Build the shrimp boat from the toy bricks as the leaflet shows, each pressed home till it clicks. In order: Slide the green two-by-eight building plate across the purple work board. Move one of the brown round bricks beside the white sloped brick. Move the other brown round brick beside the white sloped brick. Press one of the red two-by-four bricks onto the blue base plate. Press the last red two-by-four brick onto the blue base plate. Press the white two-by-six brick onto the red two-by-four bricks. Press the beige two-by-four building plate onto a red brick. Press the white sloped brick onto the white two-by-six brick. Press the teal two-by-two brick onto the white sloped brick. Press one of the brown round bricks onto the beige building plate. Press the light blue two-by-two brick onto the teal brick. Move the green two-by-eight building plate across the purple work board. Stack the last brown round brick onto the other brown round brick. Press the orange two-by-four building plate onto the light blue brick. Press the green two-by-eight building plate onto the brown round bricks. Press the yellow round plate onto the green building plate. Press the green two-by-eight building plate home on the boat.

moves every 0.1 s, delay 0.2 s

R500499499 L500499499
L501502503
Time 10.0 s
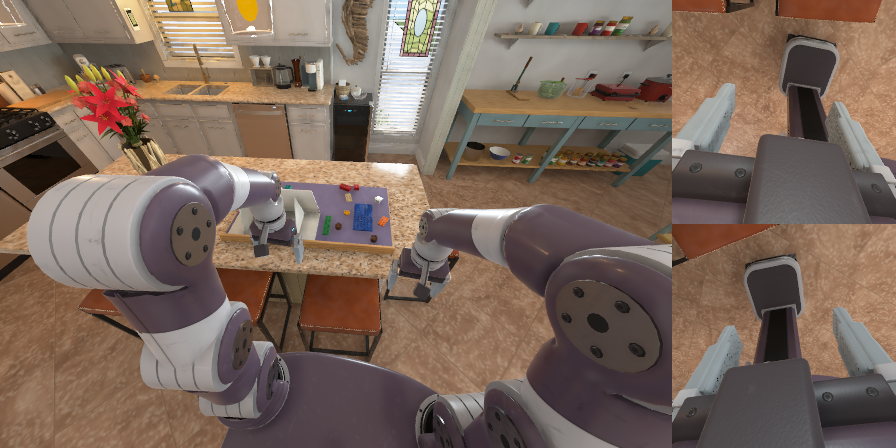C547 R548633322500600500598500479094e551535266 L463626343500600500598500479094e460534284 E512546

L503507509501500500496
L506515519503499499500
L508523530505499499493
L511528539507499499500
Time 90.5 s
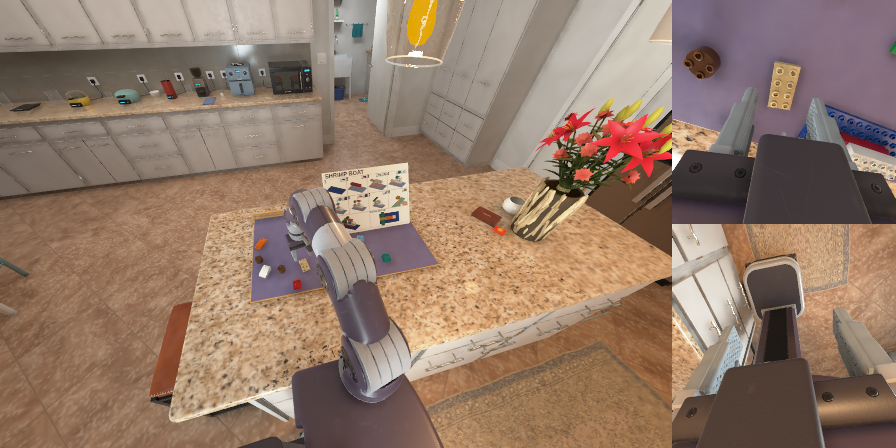C545 R601633227500600500524500403094e552535200 L466688395500600500591500542052e488584349 E576545

L501526497
L501523497
L501516498
L501508500
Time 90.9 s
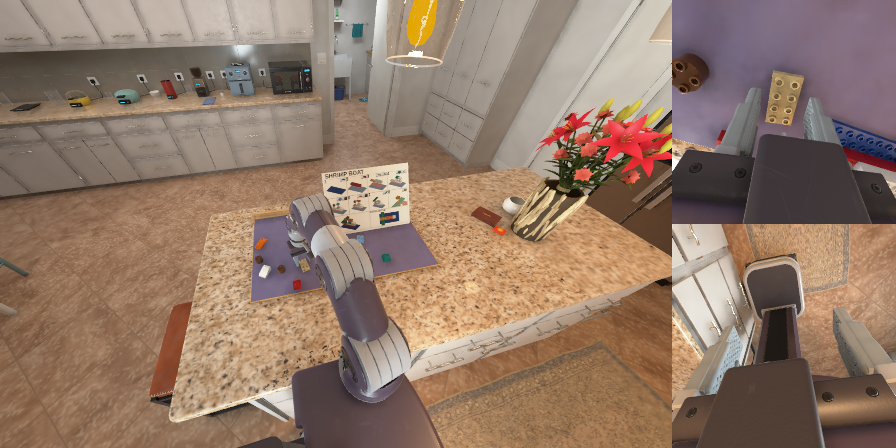C545 R601633227500600500524500403094e552535200 L466698395501600500591499542046e487589351 E576545

L500502500500500501460
L500499500500500501460
L501499499500500500469
hold
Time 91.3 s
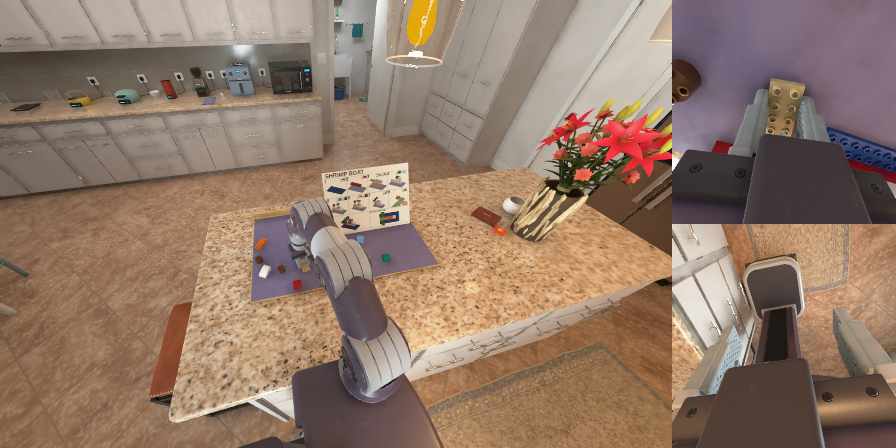C545 R601633227500600500524500403094e552535200 L466702395500600500591500542031e486593352 E576545

L500498499500501500500
L500492499500503500500
L500484499500507500500
L502478498500516500500
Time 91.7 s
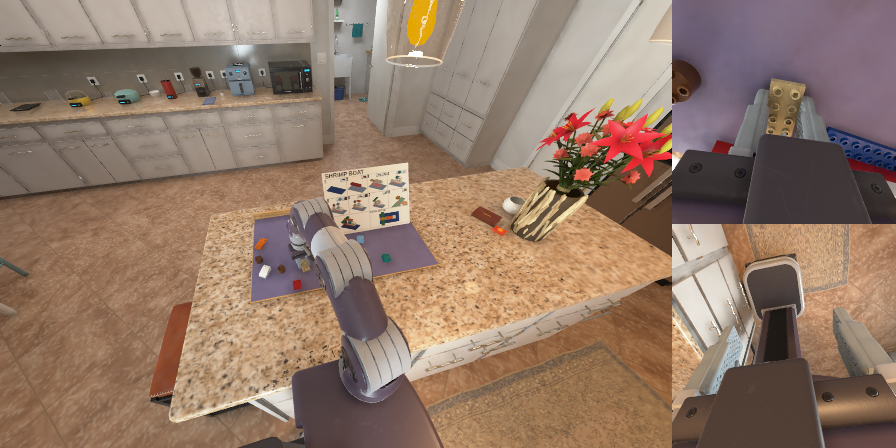C545 R601633227500600500524500403094e552535200 L466701395500600500591500541031e486593352 E576545

L505476496500526500500
L509477496500532500500
L512480496500535500500
L515483495499536500500
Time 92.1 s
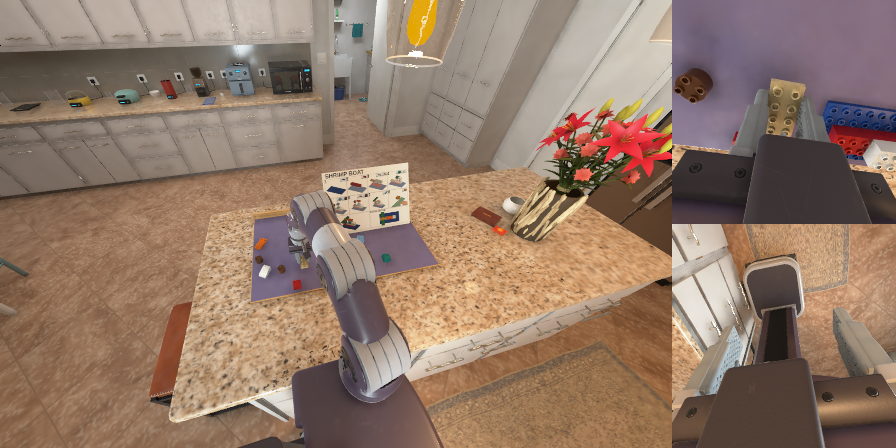C545 R601633227500600500524500403094e552535200 L467694394500600501598500519031e488586350 E576545

L517486494499536500500
L519489495500536500500
L521491495500536500500
L522494494500536500500
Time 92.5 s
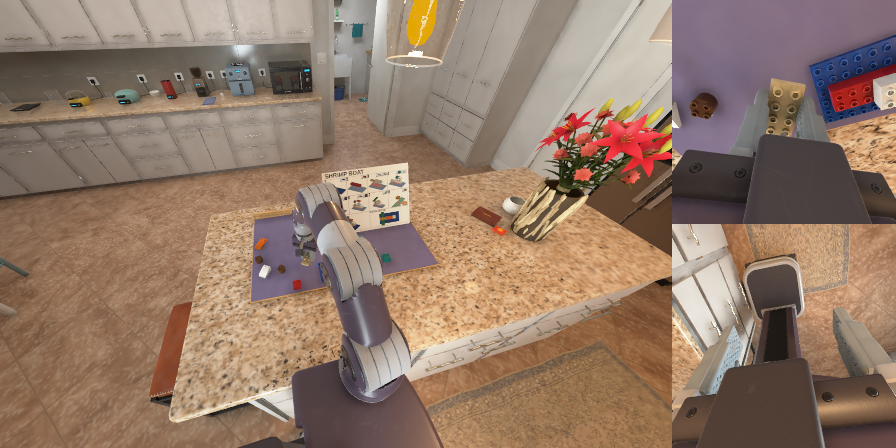C545 R601633227500600500524500403094e552535200 L474686392500600500592500462031e492579348 E576545

L523497494500536500500
L522498493500534500500
L521499492499532500500
L520500492500528500500
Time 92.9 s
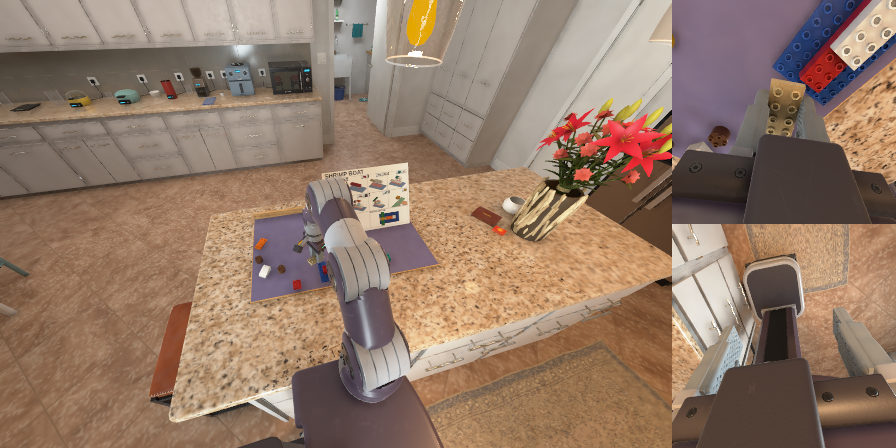C545 R601633227500600500524500403094e552535200 L483684390500600501560501420031e497575346 E576545

L518502492500523500500
L515504493500515499500
L510506495500507499500
L505506498500502500500
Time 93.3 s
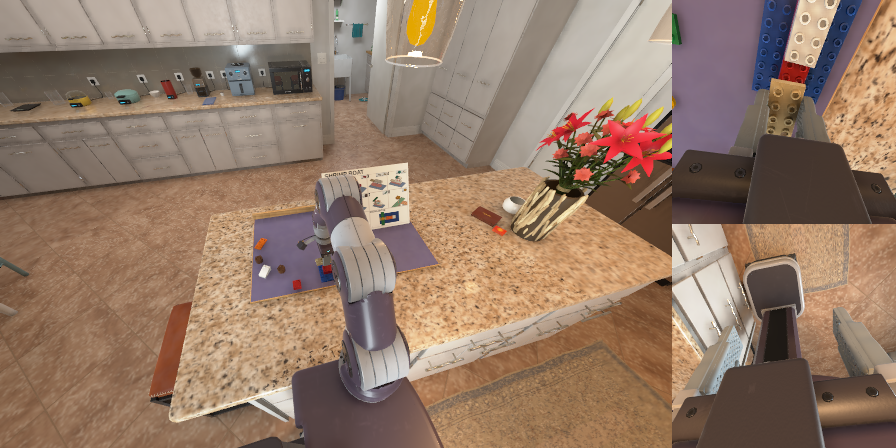C545 R601633227500600500524500403094e552535200 L491685387499600500526500403031e502572346 E576545

L502505499
L500503500
L500500499
hold
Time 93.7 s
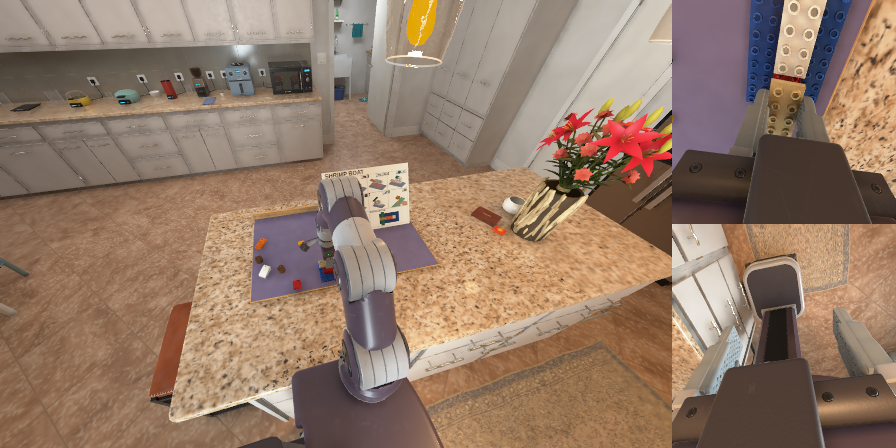C545 R601633227500600500524500403094e552535200 L493688387500600500522500402031e503574347 E576545

hold
L500504499
L500510499
L501514499
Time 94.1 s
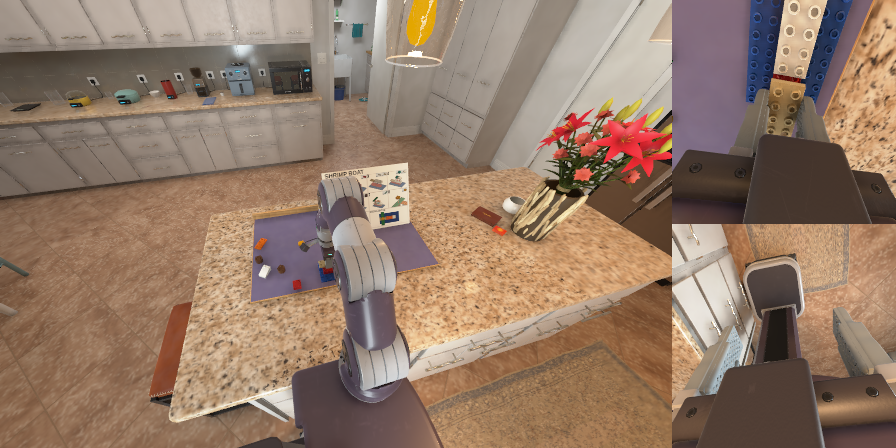C545 R601633227500600500524500403094e552535200 L493688387500600500522500402031e503574347 E576545

L501515499
L501511500
L502506499
L502502500
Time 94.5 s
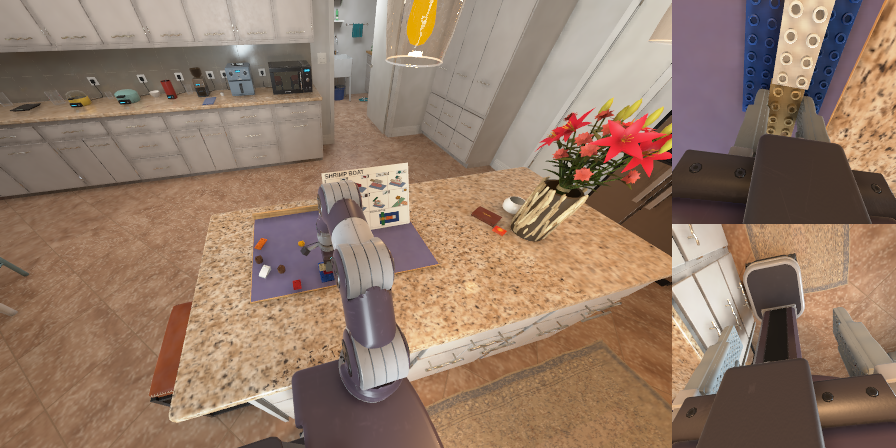C545 R601633227500600500524500403094e552535200 L493694387500600500522500402031e502578349 E576545

L503502500
L503503501
L502503502
L502503501
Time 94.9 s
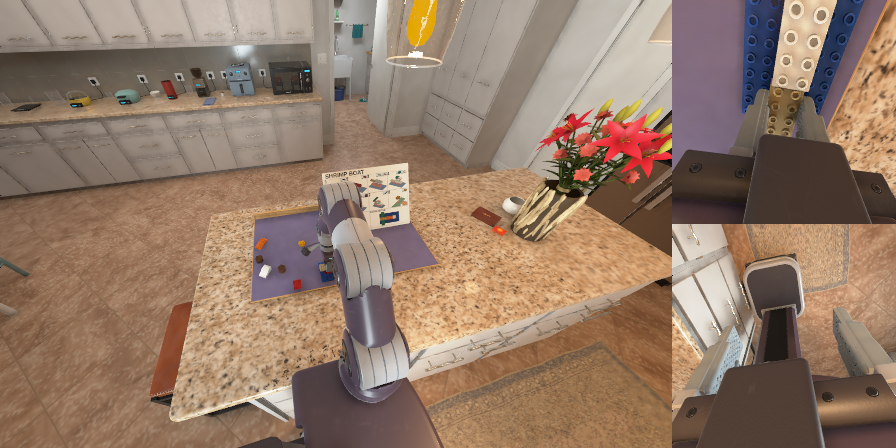C545 R601633228500600500524500403094e553535201 L493695387500600500522500402031e503579350 E576545

L502503500
L503503498
L503503496
L504503495
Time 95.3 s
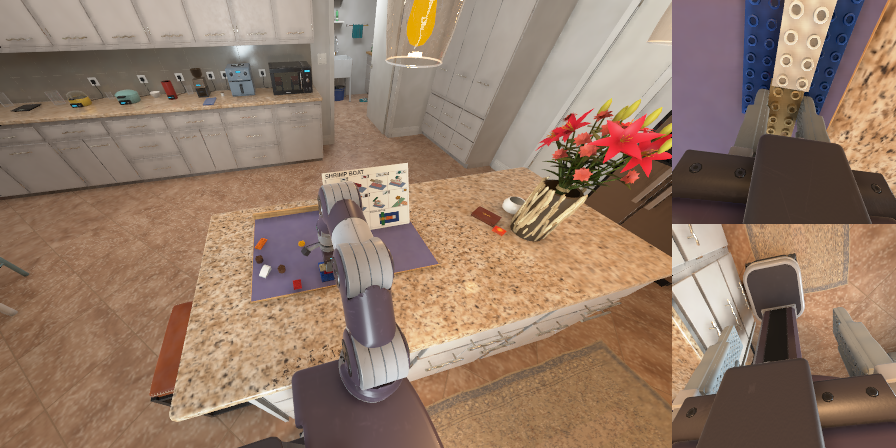C545 R601633228500600500524500403094e553535201 L493695387500600500522500402031e503579350 E576545

hold
L503503495
L502503496
L502504497
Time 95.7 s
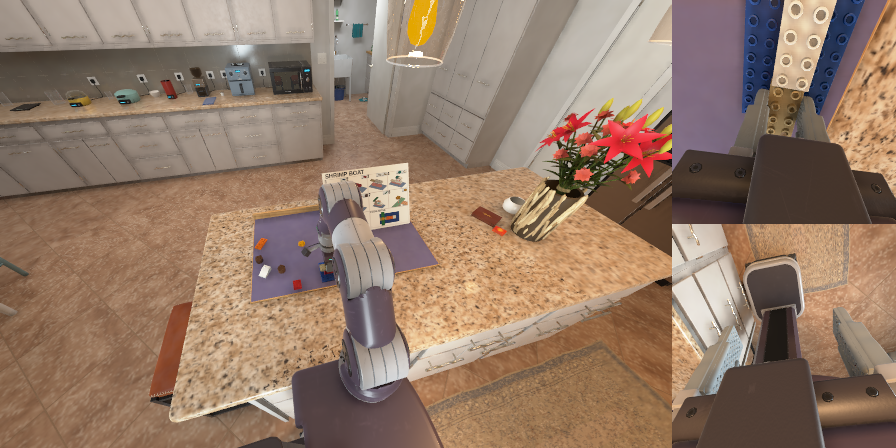C545 R601633228500600500524500403094e553535200 L494694387499600501522501402031e503578349 E576545

L500504500
L500509500
L500514500
L500513500
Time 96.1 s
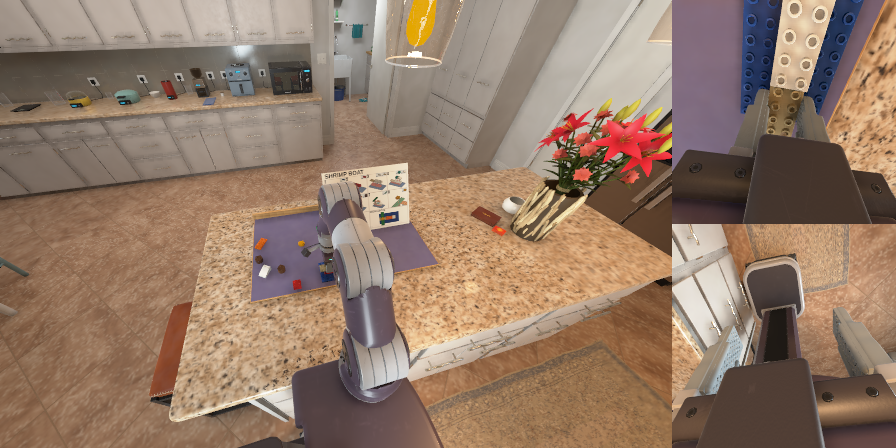C545 R601633228500600500524500403094e552535201 L493695387500600500522500402031e503579350 E576545

hold
L500509500
L500506500
L500505500
